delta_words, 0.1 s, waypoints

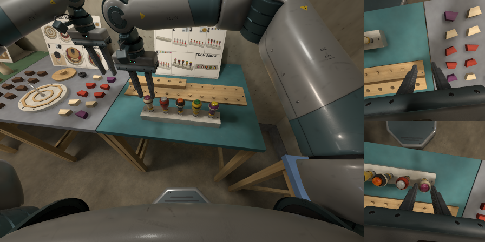R -145 340 386, 0 100 0, -99 0 13, 38. L -340 318 521, 0 100 0, -99 0 13, 42. Base. Camera 470, 0 80 59, 100 0 0

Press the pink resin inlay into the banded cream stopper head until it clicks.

R right 10 up 60 tipaway 0 open 43 L right 0 tipnear 1 B500500500
